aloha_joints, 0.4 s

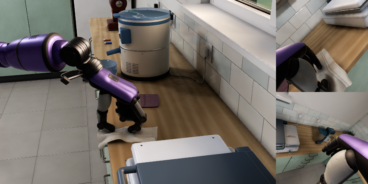R joints 86 4 -66 105 50 -115 83, 656 93 1327, 0 0 -100, 100 0 0, 168, tips 26 -19 216, 37 182 218, 7 183 219, -22 184 213, -49 181 180. L joints -42 30 44 121 39 -61 15, 362 822 883, 1 0 -100, -88 -47 -1, 25, tips 28 -46 196, 29 -118 197, 11 -76 130, -17 -71 116, -37 -68 105. Torso joints 634. Camera 1119 -78 1556, -55 73 -40, 81 59 -3
[-0.727, 0.525, 0.772, 2.108, 0.688, -1.056, 0.254, 0.15, 0.028, -0.046, 0.196, 0.029, -0.118, 0.197, 0.011, -0.076, 0.130, -0.017, -0.071, 0.116, -0.037, -0.068, 0.105, 1.497, 0.067, -1.159, 1.827, 0.870, -2.002, 1.440, 1.00, 0.026, -0.019, 0.216, 0.037, 0.182, 0.218, 0.007, 0.183, 0.219, -0.022, 0.184, 0.213, -0.049, 0.181, 0.180, 0.634]

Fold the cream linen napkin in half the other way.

[-0.693, 0.498, 0.756, 2.122, 0.595, -1.105, 0.340, 0.15, 0.029, -0.046, 0.197, 0.028, -0.120, 0.199, 0.011, -0.076, 0.130, -0.017, -0.071, 0.116, -0.036, -0.068, 0.105, 1.497, 0.067, -1.159, 1.826, 0.870, -2.001, 1.440, 1.00, 0.026, -0.018, 0.216, 0.037, 0.182, 0.218, 0.007, 0.183, 0.219, -0.022, 0.184, 0.213, -0.049, 0.181, 0.180, 0.634]
